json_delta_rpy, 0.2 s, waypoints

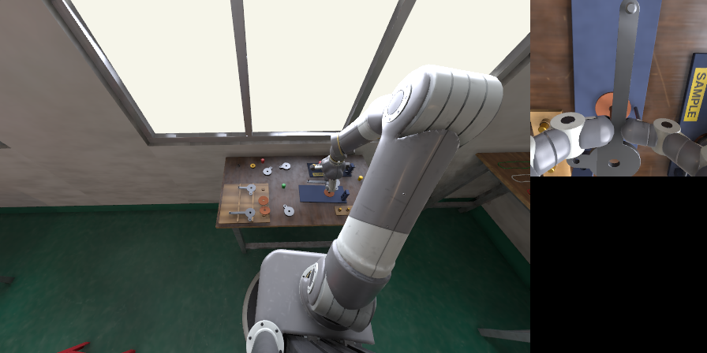R 540 -92 866, 6 -6 -100, 99 10 5, 5, tips 0 -16 158, 30 102 174, 0 12 160, -30 95 176. Base. Camera 13 164 1596, 59 6 -81, 10 -100 0

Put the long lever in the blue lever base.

{"arm": {"position": {"x": 0.1, "y": 0.0, "z": -4.5}, "grip": 0.00, "thumb": {"thumb_x": 0.0, "thumb_y": 11.3, "thumb_z": -6.1}, "index": {"index_x": 0.0, "index_y": 6.0, "index_z": -4.3}, "middle": {"middle_x": 0.0, "middle_y": -17.7, "middle_z": -10.2}, "ring": {"ring_x": 0.0, "ring_y": -0.4, "ring_z": 0.2}}, "base": {"forward": 0.2, "left": 0.0, "turn_left": 0.0}}
